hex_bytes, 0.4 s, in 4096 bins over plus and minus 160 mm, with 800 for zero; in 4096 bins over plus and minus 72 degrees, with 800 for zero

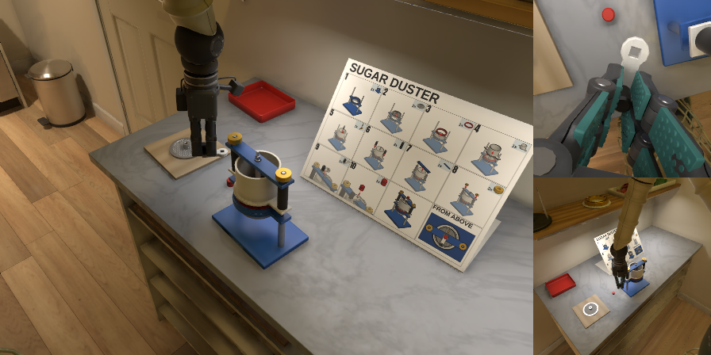R -133 528 720, -6 100 -1, 14 0 -99, 11. Base. Camera 680, 0 65 76, 100 0 0

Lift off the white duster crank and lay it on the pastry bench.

8187A5C4F8117DF922EFB800800800
